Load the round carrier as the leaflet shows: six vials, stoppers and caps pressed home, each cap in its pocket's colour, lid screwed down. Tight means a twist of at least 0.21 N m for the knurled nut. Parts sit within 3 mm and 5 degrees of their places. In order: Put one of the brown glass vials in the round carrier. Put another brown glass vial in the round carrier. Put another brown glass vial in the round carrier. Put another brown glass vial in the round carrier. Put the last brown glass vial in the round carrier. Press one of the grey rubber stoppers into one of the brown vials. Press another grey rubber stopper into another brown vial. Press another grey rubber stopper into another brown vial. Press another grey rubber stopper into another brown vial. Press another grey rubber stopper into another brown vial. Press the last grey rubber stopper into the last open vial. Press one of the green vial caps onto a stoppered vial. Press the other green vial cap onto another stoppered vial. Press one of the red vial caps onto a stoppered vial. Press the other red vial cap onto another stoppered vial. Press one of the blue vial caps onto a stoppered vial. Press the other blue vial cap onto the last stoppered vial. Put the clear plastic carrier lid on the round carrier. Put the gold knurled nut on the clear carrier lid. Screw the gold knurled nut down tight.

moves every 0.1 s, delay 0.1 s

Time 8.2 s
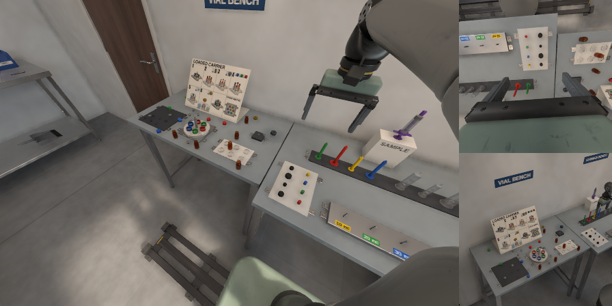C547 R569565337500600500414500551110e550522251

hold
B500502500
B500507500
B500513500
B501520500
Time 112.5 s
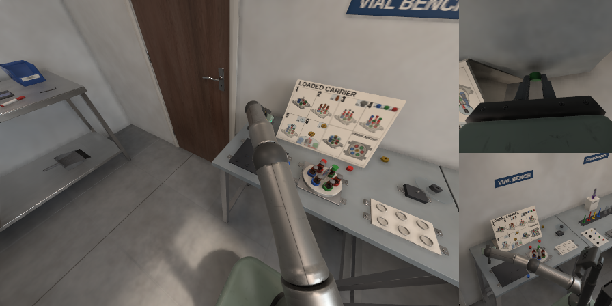C547 R563632438558566549435500576023e530582320

R496461475500506500500
R498463466500506500500
R501467457500506500500
R504475454499506500500
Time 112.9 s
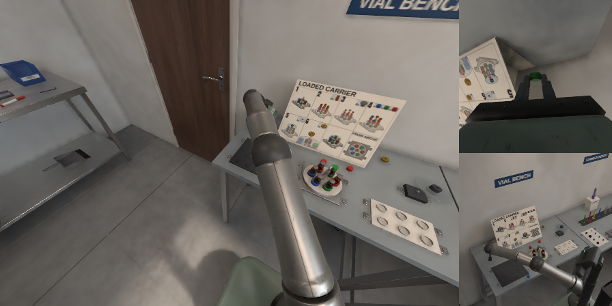C547 R561615428561565545441499581023e525567311

R507480451499506500500
R509484449499506500500
R510488448499507500500
R511491448499507500500
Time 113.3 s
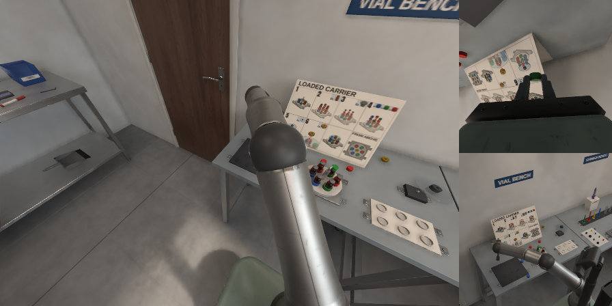C547 R564605406565565539448500586023e521548295

R512493448500506500500
R514496448500506500500
R515498448499507500500
R516500448499507500500
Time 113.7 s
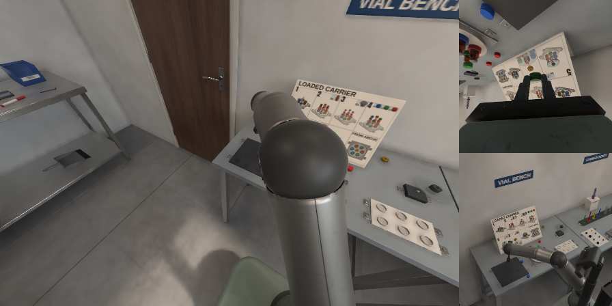C547 R569602383568566533456499590023e522535277

R517502448500506500500
R518504449500506500500
R519505450499507500500
R520507451499507499500
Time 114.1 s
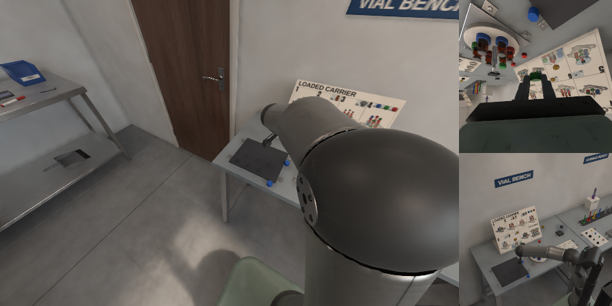C547 R576603359570566527465499594023e528526262

R522509452500506499500
R525511454500506500500
R527514459499506500500
R529517467499506500500
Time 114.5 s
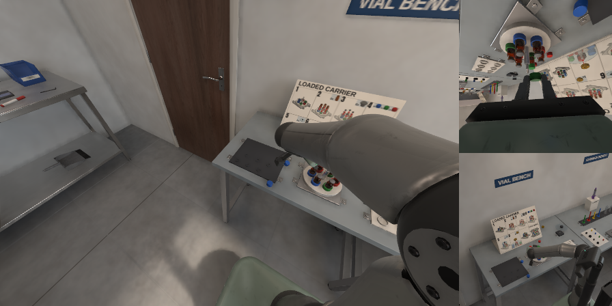C547 R586607338573565520474499596023e539522248

R527517479500505500500
R523514490500504500500
R513508497500503500500
R504503500
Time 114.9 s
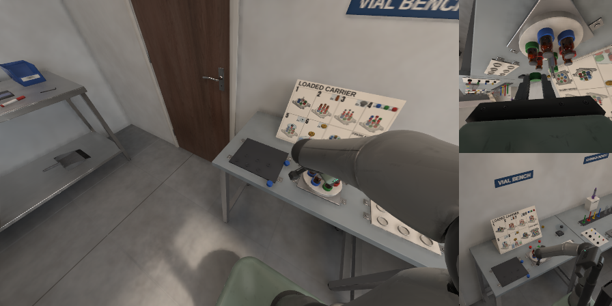C547 R598614328574565514481500598023e542521247

hold
hold
R498505500
R497510499
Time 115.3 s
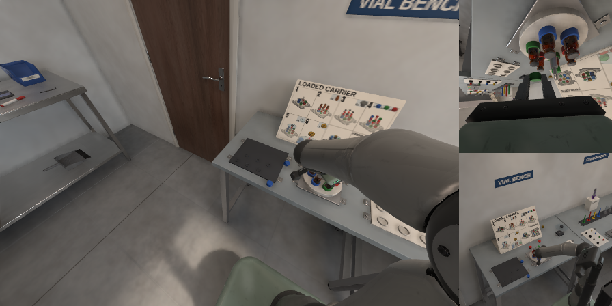C547 R599615327574565513482500598023e541522249

R498510499
R499509499
R499507500
R500506501
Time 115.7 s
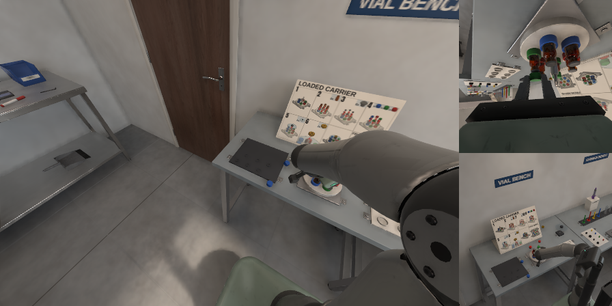C547 R598619327574565514482500598023e539522251

R500506500
R500506500
R501505500
R501505500
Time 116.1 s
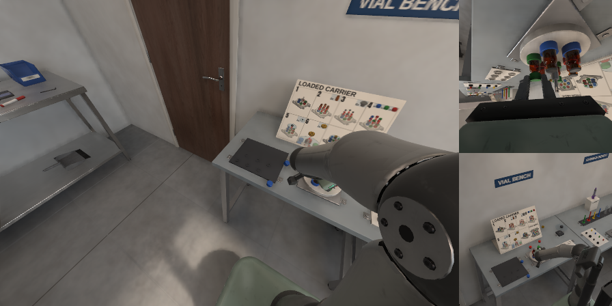C547 R598621327575565514482500598023e537523254

R501505500
hold
hold
R500503500
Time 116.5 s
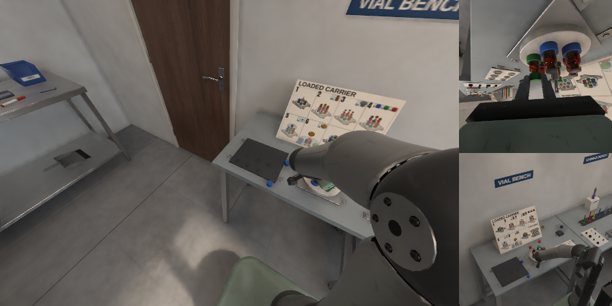C547 R598622328575565514482500598023e537523254

R500501500499500501515
R500501500500500501508
R500501500500500501500
hold
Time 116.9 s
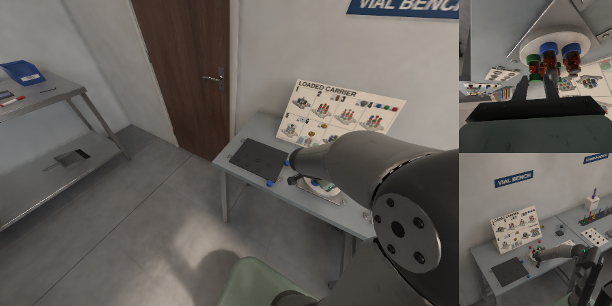C547 R598622327575565514482500598031e537523254

R499498500
R496490500
R493482501500500501500
R493475506498499506500
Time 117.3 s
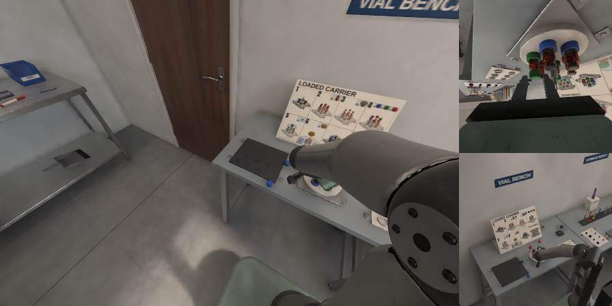C547 R596619327574566513482500598031e538523252

R496472514496497512509
R504474523496497515500
R512480532496497516500
R517491537495496516500
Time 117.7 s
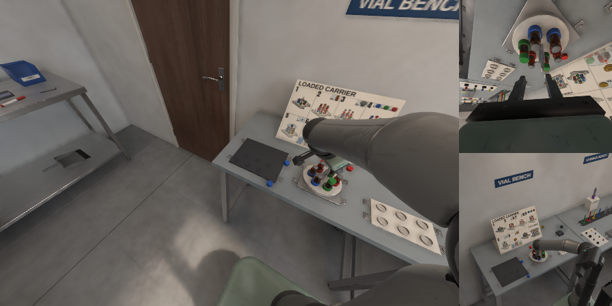C547 R597607335560579512479501598040e543521247

R520501538495496516500
R520512536496496516500
R520520533496496516500
R518527529496496516500
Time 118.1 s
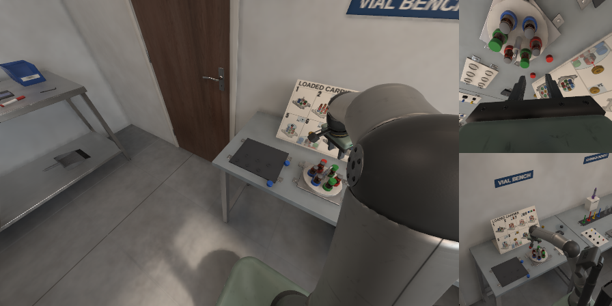C547 R605609351538592509473502596040e541527267

R515534526496496516500
R511537520496497516500
R507538514496497515500
R503533508496497514500
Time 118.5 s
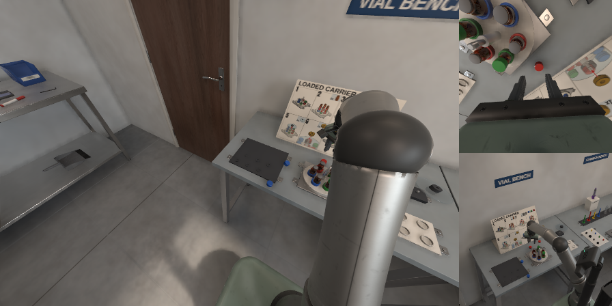C547 R612624362514599504468501595040e552538287

R500526505497497512500
R500514502498499507500
R500504500
R499500500
